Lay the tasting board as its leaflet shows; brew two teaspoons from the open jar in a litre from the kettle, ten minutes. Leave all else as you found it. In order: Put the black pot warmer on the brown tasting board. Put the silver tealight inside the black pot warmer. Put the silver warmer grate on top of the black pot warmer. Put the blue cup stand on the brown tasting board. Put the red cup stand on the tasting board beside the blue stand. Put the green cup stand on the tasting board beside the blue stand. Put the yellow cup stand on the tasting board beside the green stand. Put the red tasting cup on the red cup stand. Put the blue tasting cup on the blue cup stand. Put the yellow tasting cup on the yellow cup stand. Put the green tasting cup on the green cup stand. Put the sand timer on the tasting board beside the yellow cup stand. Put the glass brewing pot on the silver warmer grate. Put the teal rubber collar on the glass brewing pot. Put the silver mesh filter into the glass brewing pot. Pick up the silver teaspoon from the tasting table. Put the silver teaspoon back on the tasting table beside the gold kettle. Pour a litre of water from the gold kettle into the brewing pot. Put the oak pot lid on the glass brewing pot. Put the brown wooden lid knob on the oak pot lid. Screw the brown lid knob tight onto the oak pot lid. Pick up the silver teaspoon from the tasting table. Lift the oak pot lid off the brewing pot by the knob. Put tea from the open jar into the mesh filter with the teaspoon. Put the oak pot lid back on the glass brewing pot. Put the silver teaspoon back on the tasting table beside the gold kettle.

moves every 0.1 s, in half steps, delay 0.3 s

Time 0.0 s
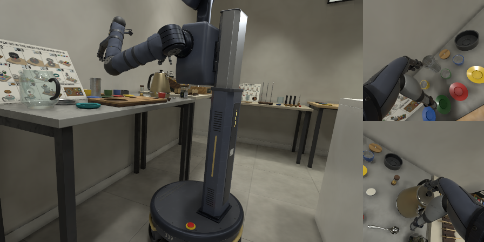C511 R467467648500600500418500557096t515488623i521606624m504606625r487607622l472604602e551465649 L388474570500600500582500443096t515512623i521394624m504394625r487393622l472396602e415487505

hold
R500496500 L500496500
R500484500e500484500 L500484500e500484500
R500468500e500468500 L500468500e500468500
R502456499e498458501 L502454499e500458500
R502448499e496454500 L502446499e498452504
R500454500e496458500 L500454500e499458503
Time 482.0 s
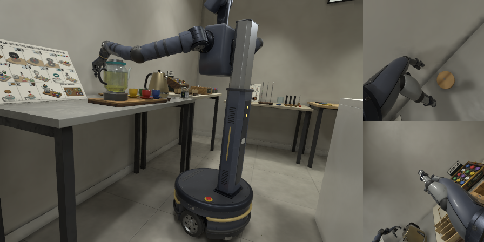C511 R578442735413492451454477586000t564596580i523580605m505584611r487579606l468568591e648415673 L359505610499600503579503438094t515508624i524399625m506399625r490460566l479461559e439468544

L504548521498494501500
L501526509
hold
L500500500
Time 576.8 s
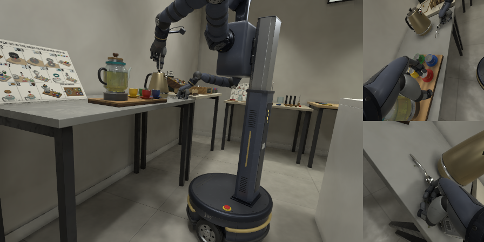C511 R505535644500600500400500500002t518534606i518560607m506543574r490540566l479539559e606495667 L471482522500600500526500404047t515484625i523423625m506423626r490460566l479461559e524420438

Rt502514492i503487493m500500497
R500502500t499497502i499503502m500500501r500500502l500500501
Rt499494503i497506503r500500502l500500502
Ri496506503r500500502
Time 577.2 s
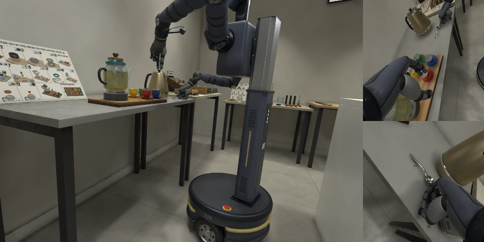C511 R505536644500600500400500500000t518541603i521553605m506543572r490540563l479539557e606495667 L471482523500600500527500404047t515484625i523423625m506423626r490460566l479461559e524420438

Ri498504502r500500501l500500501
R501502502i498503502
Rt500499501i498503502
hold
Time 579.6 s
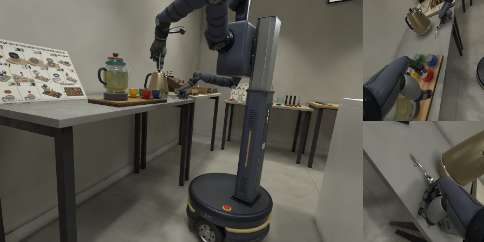C511 R505535644500600500400500500000t518538606i519556607m506543573r491540564l479539558e606495667 L471482522500600500527500404047t515484625i523423625m506423626r490460566l479461559e524420438

R500494500i499502501
R500486500
R505478497i500500499
R523470483i500499499
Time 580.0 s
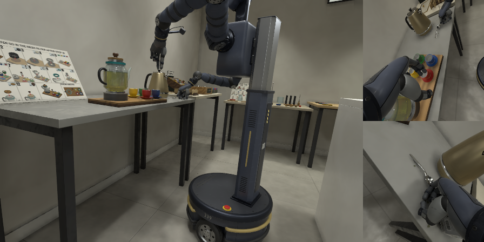C511 R505535644500600500400500500000t518537606i518557608m506544574r491540566l479539560e606495667 L471482523500600500526500404047t515484625i523423625m506423626r490460566l479461559e524420438

R543468471
R562468459
R573468454
R576462459
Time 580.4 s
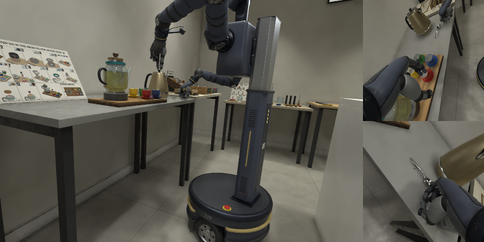C511 R509530642500600500400500500000t518537606i518558608m506544574r491540566l479539560e607494668 L471482523500600500527500404047t515484625i523423625m506423626r490460566l479461559e524420438

R578458470
R576454483
R577448494
R570452498
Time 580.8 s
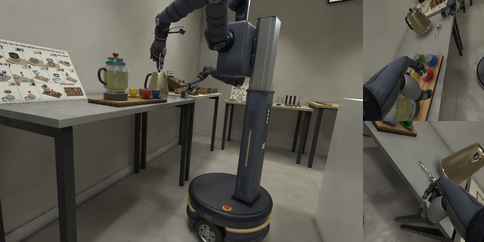C511 R527520632499600500400499500000t518537606i518557608m506544574r491540566l479539560e620491670 L471482523500600500526500404047t515484625i523423625m506423626r490460566l479461559e524420438

R540472501
R513490501
hold
hold
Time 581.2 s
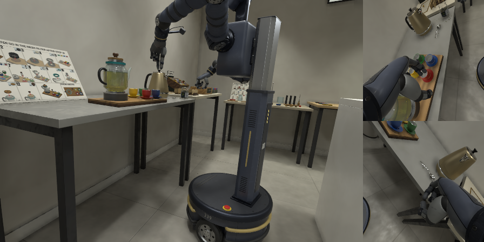C511 R540511632499600500400499500000t518537606i518557608m506544574r491540566l479539560e632483673 L471482523500600500526500404047t515484625i523423625m506423626r490460566l479461559e524420438

hold
L502494499
L500490500
hold
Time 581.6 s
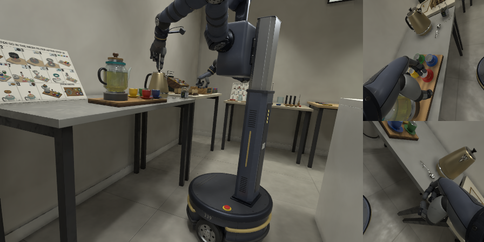C511 R540511632500600500400500500000t518537606i518557608m506544574r491540566l479539560e632482673 L471482523500600500526500404047t515484625i523423625m506423626r490460566l479461559e524420438

hold
hold
R500496500 L500496500
R500484500e499480503 L500484500e500484500
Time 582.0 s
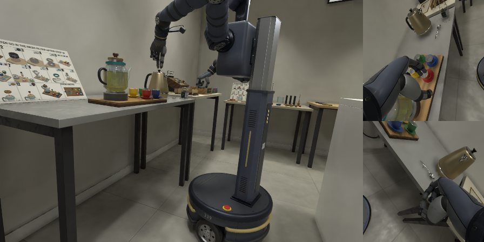C511 R540511632500600500400500500000t518537606i518557608m506544574r491540566l479539560e632482673 L471481523500600500527500404047t515484625i523423625m506423626r490460566l479461559e525420438

R500468500e501462502 L500466500e500466500
R500454500e500454500 L502454499e502456499
R502448499e497454502 L502448499e502456499
R502450499e497456502 L500450500e500458500
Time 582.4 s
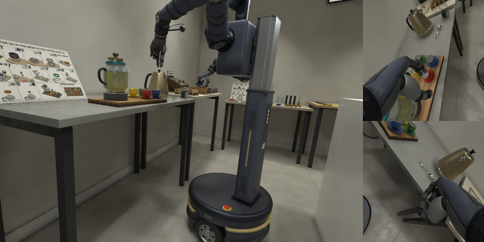C511 R540508632500600500400500500000t518537606i518557608m506544574r491540566l479539560e631481673 L471478523500600500526500404047t515484625i523423625m506423626r490460566l479461559e525419438

R500456500e498458501 L500456500e500460500
R498460501e500460500 L501460502e500458500
R500468500e503462498 L500468500e498458501
R500484500e507472496 L500484500e498468501
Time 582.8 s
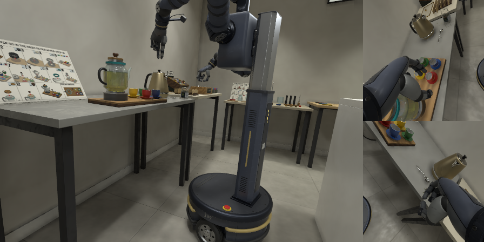C511 R540496632500600500400500500000t518537606i518557608m506544574r491540566l479539560e631468674 L471466522500600500527500404047t515484625i523423625m506423626r490460566l479461559e525407438

R500496500
hold
hold
hold
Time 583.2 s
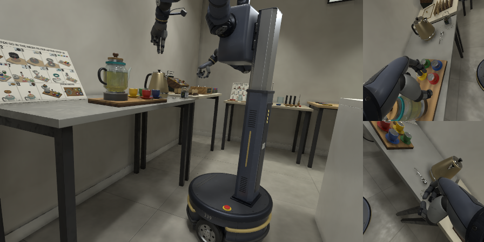C511 R540492632500600500400500500000t518537606i518557608m506544574r491540566l479539560e631463673 L471462523500600500527500404047t515484625i523423625m506423626r490460566l479461559e525401438

hold
B500500497
B500500490
B500500481
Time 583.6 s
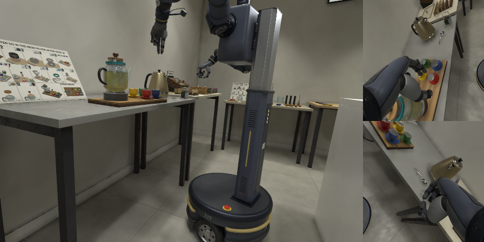C511 R540492632500600500400500500000t518537606i518557608m506544574r491540566l479539560e631463673 L471462523500600500526500404047t515484625i523423625m506423626r490460566l479461559e524401438

B500500472
R501500502 B500500463
B500500455
L501500502 B500500448
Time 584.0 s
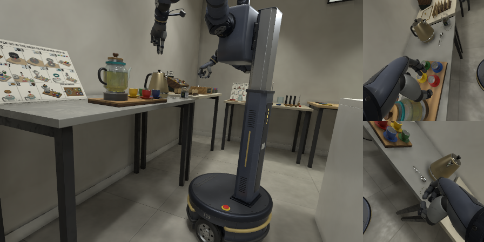C511 R545492634500600500400500505000t518537606i518557608m506544574r491540566l479539560e638463671 L470462529500600500521500402047t515484625i523423625m506423626r490460566l479461559e519401442

B500500442
R503500501 L501498502 B500500436
L501498502 B500500431
B500500426
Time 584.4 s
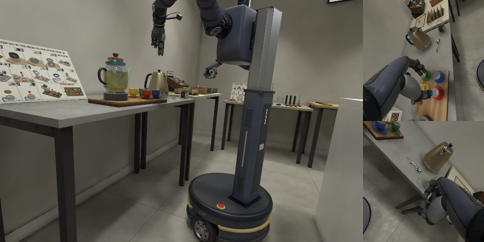C511 R556492639500600500402500518000t518537606i518557608m506544574r491540566l479539560e651463665 L468462545500600500508500400047t515484625i523423625m506423626r490460566l479461559e508401450

B500500423
B500500421
L500500500 B500500420
B500500419
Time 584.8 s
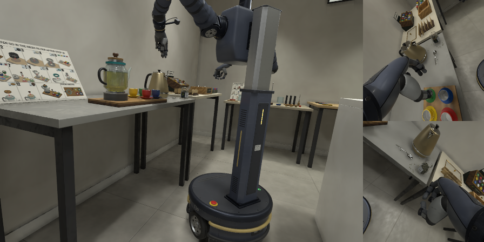C511 R577492644500600500408500539000t518537606i518557608m506544574r491540566l479539560e674462649 L471462571500600500487500401047t515484625i523423625m506423626r490460566l479461559e489401470

B500500420
B500500422
R500500500 B500500425
B500500428
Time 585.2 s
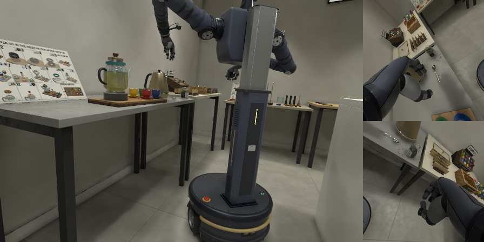C511 R601492645500600500420500560000t518537606i518557608m506544574r491540566l479539560e696462626 L480462600500600500463500407047t515484625i523423625m506423626r490460566l479461559e472401497

B500500433
B500500439
B500500446
B500500453
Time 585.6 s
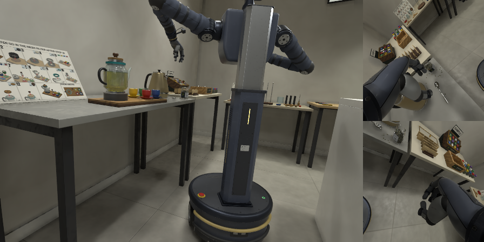C511 R625492639500600500438500578000t518537606i518557608m506544574r491540566l479539560e714462593 L496462626500600500441500419047t515484625i523423625m506423626r490460566l479461559e463401532

B500500460
L499500498 B500500468
B500500477
B500500486
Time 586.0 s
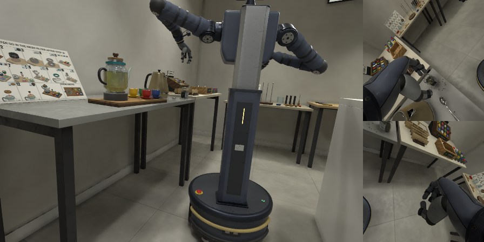C511 R638492633500600500450500587000t518537606i518557608m506544574r491540566l479539560e719462574 L509462639500600500429500429047t515484625i523423625m506423626r490460566l479461559e462401551

R497500499 L497500499 B499500494
B493500499
B481500501
L498498494 B468500501
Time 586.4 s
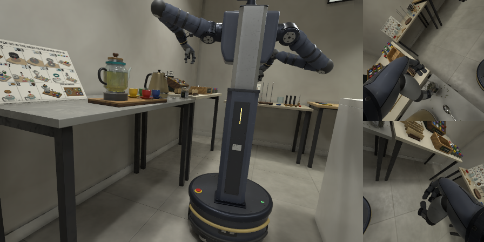C511 R642492630500600500455500589000t518537606i518557608m506544574r491540566l479539560e720462567 L513462643500600500426500433047t515484625i523423625m506423626r490460566l479461559e462401557

B456500500
B447500500
B442500500
R500498500 B440500500
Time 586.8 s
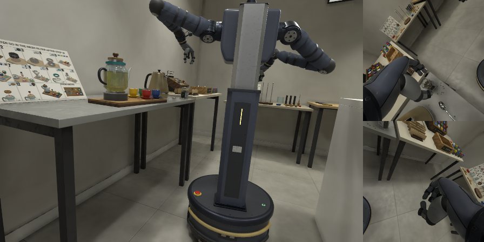C511 R639492621500600499455501589000t518537606i518557608m506544574r491540566l479539560e718463560 L511462634500600499426499433047t515484625i523423625m506423626r490460566l479461559e460401549

B440500500
B444500500
B452500500
B462500500
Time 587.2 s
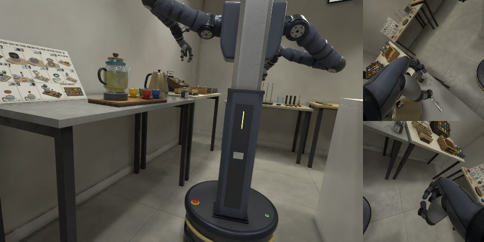C511 R634492595500600500455500589000t518537606i518557608m506544574r491540566l479539560e713463536 L505462607500600500426500433047t515484625i523423625m506423626r490460566l479461559e455401525

B473500500
B487500500
B497500503
B501500508
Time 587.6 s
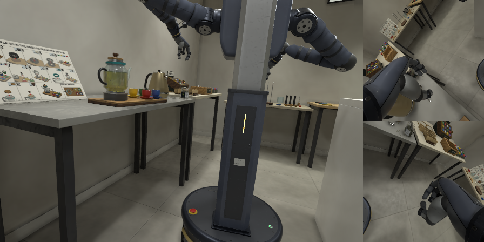C511 R629492575500600500455500589000t518537606i518557608m506544574r491540566l479539560e708463515 L501462587500600500426500433047t515484625i523423625m506423626r490460566l479461559e450401504

B501500516
B500500523
R498498497 B500500530
B500500536
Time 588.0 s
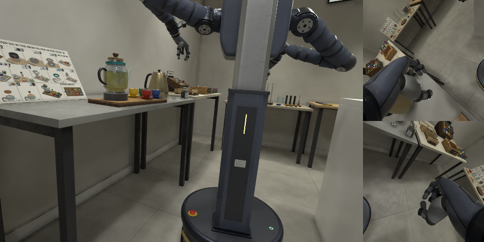C511 R628492576500600500453500588000t518537606i518557608m506544574r491540566l479539560e707463513 L499462586500600500427500432047t515484625i523423625m506423626r490460566l479461559e450401500

L500500500 B500500543
R499502503 B500500549
L499500498 B500500555
B500500560
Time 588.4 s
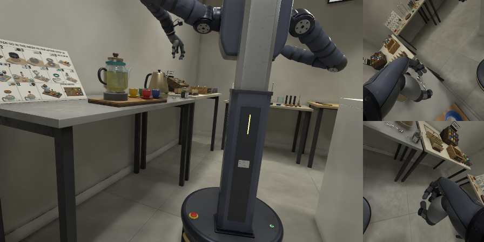C511 R618492580500600500443500582000t518537606i518557608m506544574r491540566l479539560e704463529 L489462575500600500436500424047t515484625i523423625m506423626r490460566l479461559e450400484

R499498498 B500500565
B500500569
B500500572
B500500575
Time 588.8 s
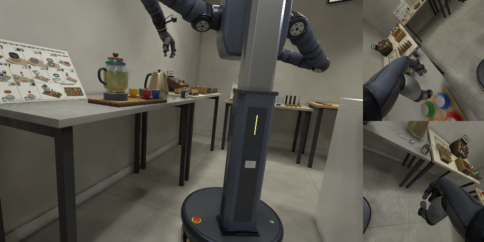C511 R601492586500600500429500571000t518537606i518557608m506544574r491540566l479539560e695463551 L475462558500600500450500413047t515484625i523423625m506423626r490460566l479461559e454400461

R499500498 L499500498 B500500579
B500500581
B500500582
R500500500 B500500583
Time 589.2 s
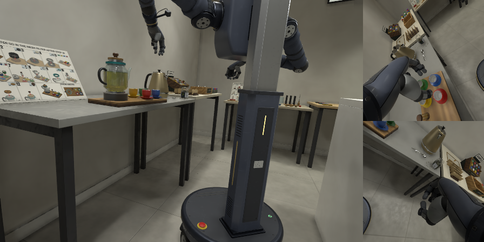C511 R582492589500600500417500555000t518537606i518557608m506544574r491540566l479539560e683463570 L464462536500600500469500405047t515484625i523423625m506423626r490460566l479461559e461401440

B500500583
B500500582
B500500581
B500500580
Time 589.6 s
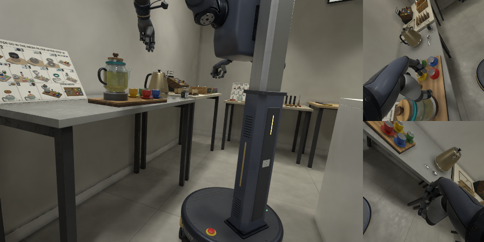C511 R557492587500600500405500532000t518537606i518557608m506544574r491540566l479539560e660463594 L457462506500600500494500400047t515484625i523423625m506423626r490460566l479461559e478401413

B500500577
B500500574
B500500570
B500500566
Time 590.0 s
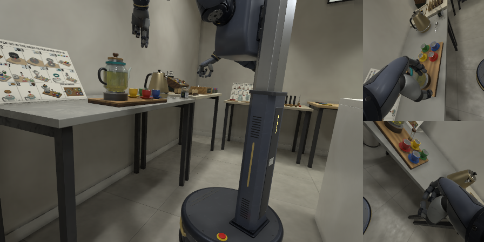C511 R532492578500600500400500505000t518537606i518557608m506544574r491540566l479539560e625463615 L458462473500600500521500402047t515484625i523423625m506423626r490460566l479461559e507401386

B500500561
B500500556
B500500550
R501500502 B500500544
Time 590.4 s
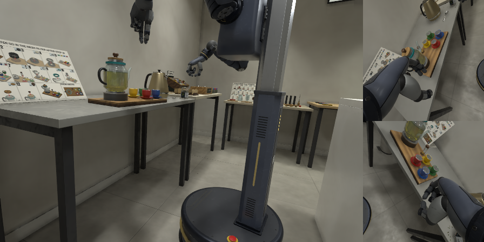C511 R516492567500600500401500485000t518537606i518557608m506544574r491540566l479539560e599463622 L464462448500600500541500409047t515484625i523423625m506423626r490460566l479461559e530401374

L499500503 B500500538
B500500531
B500500524
R501500502 B500500517
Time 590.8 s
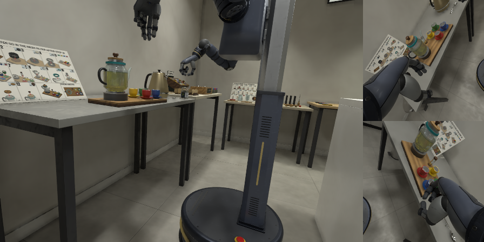C511 R506492558500600500404500471000t518537606i518557608m506544574r491540566l479539560e581463624 L471462433500600500553500415047t515484625i523423625m506423626r490460566l479461559e547401368

L499498503 B500500510
hold
hold
R495506515500502500500 B500500500
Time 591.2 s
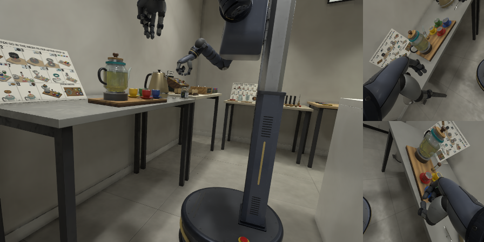C511 R503492554500600500406500466000t518537606i518557608m506544574r491540566l479539560e574463624 L475462428500600500558500418047t515484625i523423625m506423626r490460566l479461559e554401367

R489512531502506499500t500499500i500501500
R482522549503512501500
R476530563503518501500t500497500i500502500
R472534572506526501500t500498500
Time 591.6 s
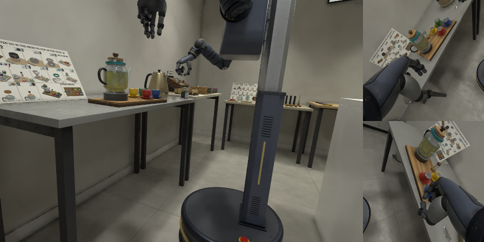C511 R501493557500600501405501468000t518537606i518557608m506544574r491540566l479539560e576461625 L475462428500600500558500418047t515484625i523423625m506423626r490460566l479461559e554401367

R471536575507532500500t500497500i499503500
R470540580509534499500
R468544584509532499500t500497500i499503500
R466544588507532500500
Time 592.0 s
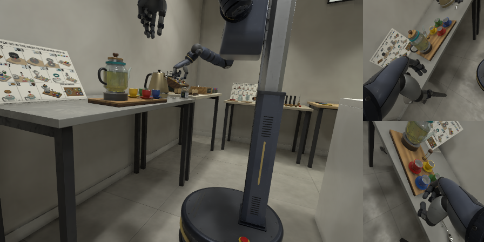C511 R496500570500600504402501483002t517535606i518559608m506544574r491540566l479539560e580460626 L475462428500600500558500418047t515484625i523423625m506423626r490460566l479461559e554401367

R467544590507532500500t500497500i500502500
R467544590509532499500
R466544585510532501500t500497500i500503500
R467540580510534501500
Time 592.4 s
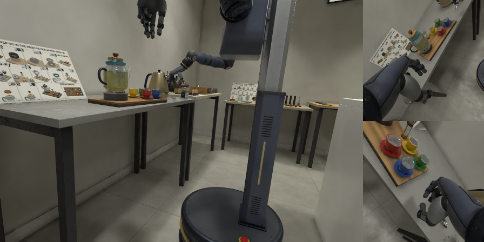C511 R489509589503600509400502508006t517532606i518562608m506544574r491540566l479539560e581461625 L475462428500600500558500418047t515484625i523423625m506423626r490460566l479461559e554401367

R471538575509534499500
R470538573507528500500
R471538570506520501500
R479530556504514502500
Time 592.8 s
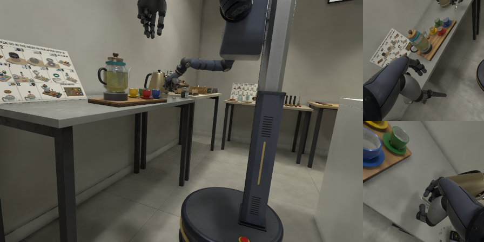C511 R481520610507599514407502536011t517529606i518565608m506544574r491540566l479539560e577467622 L475462428500600500558500418047t515484625i523423625m506423626r490460566l479461559e554401367

R486518537503508501500
R492508517503504501500
hold
hold
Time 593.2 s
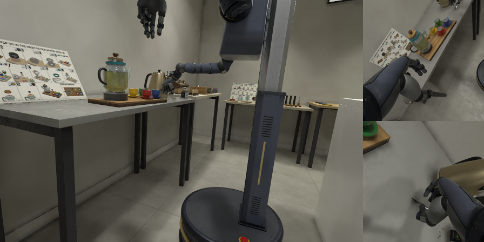C511 R476527622509598516411501546011t517529606i518566608m506544574r491540566l479539560e573470619 L475462428500600500558500418047t515484625i523423625m506423626r490460566l479461559e554401367

hold
R502506499e499496503
R502512499
R502520499
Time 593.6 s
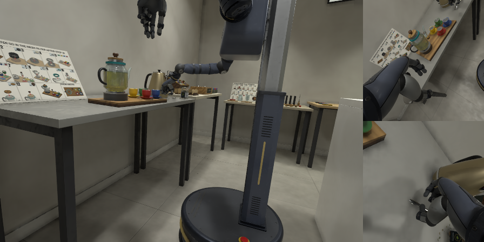C511 R476527623509598516412500547011t517529606i518566608m506544574r491540566l479539560e573470619 L475462428500600500558500418047t515484625i523423625m506423626r490460566l479461559e554401367

R503528498
R503526498
R502520499
R500514500
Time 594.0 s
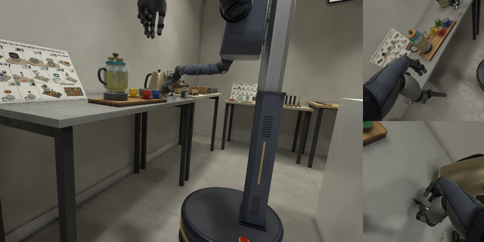C511 R476531623509598517412500547011t517529606i518566608m506544574r491540566l479539560e573471619 L475462428500600500558500418047t515484625i523423625m506423626r490460566l479461559e554401367

R500508500
hold
hold
hold
